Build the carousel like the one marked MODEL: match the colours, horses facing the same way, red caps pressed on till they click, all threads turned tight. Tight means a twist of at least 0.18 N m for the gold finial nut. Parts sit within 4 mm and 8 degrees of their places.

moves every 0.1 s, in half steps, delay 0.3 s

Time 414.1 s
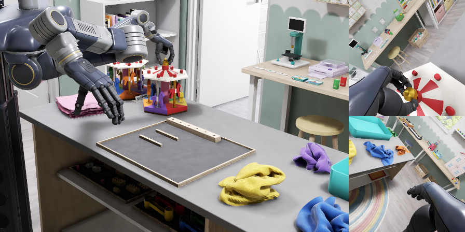C521 R453605537502600500593498463096t515488623i521606624m504606625r487607622l472604602e473579601 L488645820500600501408500461022t522470624i524429626m504436624r490458556l478458551e409628776

Lt495506500i500501500m502493501r500501508l500501504
Lt496502500m501499501l500501503
Li500502500l501502503
Lr500500502l501501503
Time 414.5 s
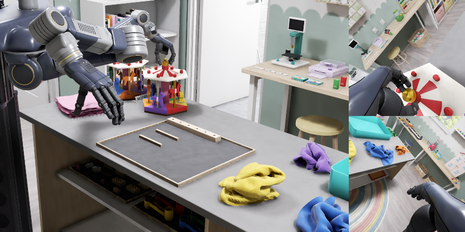C521 R453605537502600500593498463096t515488623i521606624m504606625r487607622l472604602e473579601 L488645819500600501408500461036t520477624i524424625m505428624r490459559l478460552e408629776

L502502502r500500502
hold
Lt499500500l500500502
hold
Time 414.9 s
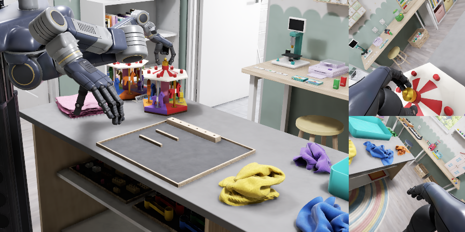C521 R453605537502600500593498463096t515488623i521606624m504606625r487607622l472604602e473579601 L488645819500600501408500461038t516479624i524426626m506426625r490459565l479462557e408629776

hold
L504482498e470490506
L504458498e472476512
L500438494
L494428486t500505500i500496500m500496500
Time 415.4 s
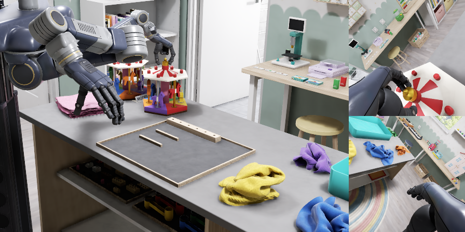C521 R453605537502600500593498463096t515488623i521606624m504606625r487607622l472604602e473579601 L488645819500600501408500461038t515479624i524427626m506427625r490459566l479461560e408629776

L476436466t500506500i500494500m500494500
L457456446t500506500
L449476437e426514495
L451488437
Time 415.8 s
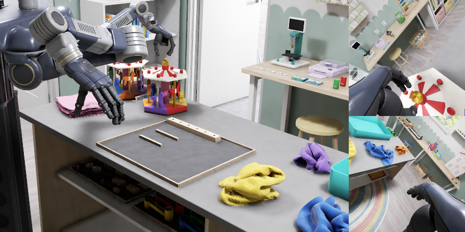C521 R453605537502600500593498463096t515488623i521606624m504606625r487607622l472604602e473579601 L487632818500600501408500461039t515480624i524426626m506426625r490459566l479461560e409621779

L463498448
L474504462
L488506480
hold
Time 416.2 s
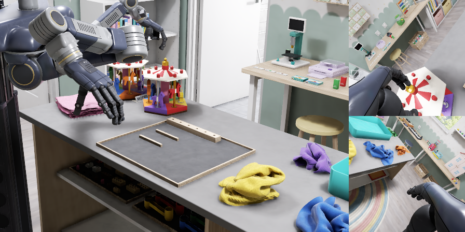C521 R453605537502600500593498463096t515488623i521606624m504606625r487607622l472604602e473579601 L476625805500600501408501461050t515486624i524421625m506421625r490459566l479461560e400623778

hold
hold
hold
hold
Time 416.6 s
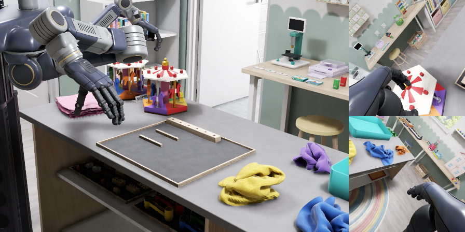C521 R453605537502600500593498463096t515488623i521606624m504606625r487607622l472604602e473579601 L472625800500600501408500461050t515486624i524421625m506421625r490459566l479461560e397626777

L504502498
L506502498
hold
hold
hold
